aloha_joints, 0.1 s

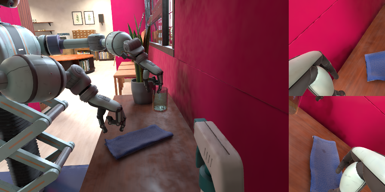R joints 83 63 -96 122 -138 66 -109, 522 -257 673, 3 -4 -100, 100 0 3, 25, tips 15 19 124, 15 75 125, 6 43 74, -10 40 66. L joints 92 10 -95 65 74 -55 34, 686 -48 747, 0 0 -100, -88 47 1, 17, tips 15 -24 124, 15 -70 125, 6 -43 74, -10 -40 66. Torso joints 163. Camera 616 -838 974, 3 95 -31, 100 -5 -4
[1.613, 0.166, -1.656, 1.135, 1.287, -0.954, 0.595, 0.18, 0.015, -0.024, 0.124, 0.015, -0.070, 0.125, 0.006, -0.043, 0.074, -0.010, -0.040, 0.066, 1.443, 1.093, -1.683, 2.137, -2.411, 1.160, -1.897, 0.27, 0.015, 0.019, 0.124, 0.015, 0.075, 0.125, 0.006, 0.043, 0.074, -0.010, 0.040, 0.066, 0.163]

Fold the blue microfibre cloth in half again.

[1.606, 0.165, -1.659, 1.134, 1.282, -0.947, 0.596, 0.17, 0.015, -0.024, 0.124, 0.015, -0.070, 0.125, 0.006, -0.043, 0.074, -0.010, -0.040, 0.065, 1.445, 1.121, -1.706, 2.117, -2.398, 1.047, -2.063, 0.27, 0.015, 0.019, 0.124, 0.015, 0.075, 0.125, 0.006, 0.044, 0.074, -0.010, 0.040, 0.065, 0.167]
